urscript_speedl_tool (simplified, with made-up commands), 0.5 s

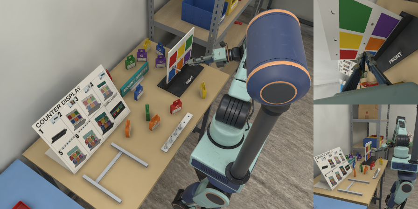R 193 1052 1114, -93 36 11, 37 84 40, 6. Base. Camera 2018, 0 79 62, 100 0 0

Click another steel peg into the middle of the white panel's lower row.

speedl(in_tool([0.028, 0.014, 0.028, 0.14, 0.10, 0.01]), a=5)
rq_move(255)
set_base([0.000, 0.000, 0.000])
